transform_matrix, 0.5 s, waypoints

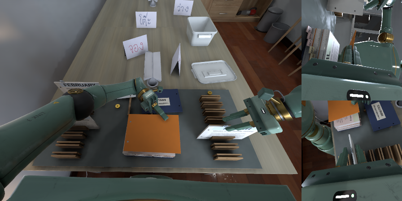R 330 -269 930, 0 64 -77, 100 1 1, 26. L 373 -49 877, -78 -63 -2, -8 7 99, 2. Base. Head 2 56. Camera 144 2 1342, 56 2 -83, 3 -100 0
right matrix: -0.013 1.000 -0.002 0.330 0.767 0.011 0.642 -0.269 0.642 0.007 -0.767 0.930; gripper: 0.026
left matrix: 0.621 -0.085 -0.779 0.373 -0.776 0.072 -0.627 -0.049 0.109 0.994 -0.021 0.877; gripper: 0.002
base: 0.000 0.000 0.000
head: 0.032 0.980

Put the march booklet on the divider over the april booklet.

right matrix: -0.013 1.000 -0.002 0.330 0.767 0.011 0.641 -0.268 0.641 0.007 -0.767 0.896
left matrix: 0.623 -0.080 -0.778 0.373 -0.775 0.077 -0.628 -0.037 0.110 0.994 -0.014 0.864; gripper: 0.000
